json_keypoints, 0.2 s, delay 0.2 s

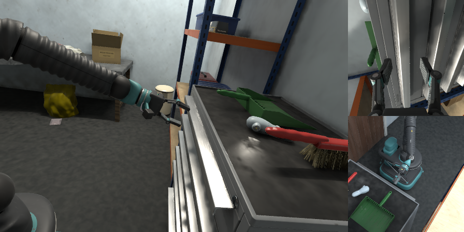R 274 -520 814, 0 -95 -32, 0 32 -95, 55. Camera -302 -431 1085, 90 -10 -43, -4 -99 15
{"arm": {"points": [273.8, -406.3, 852.3, 274.3, -532.1, 849.9, 274.0, -508.0, 778.3]}}

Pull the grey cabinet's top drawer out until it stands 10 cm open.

{"arm": {"points": [273.9, -437.8, 845.6, 274.5, -563.6, 844.3, 274.3, -540.2, 772.5]}}
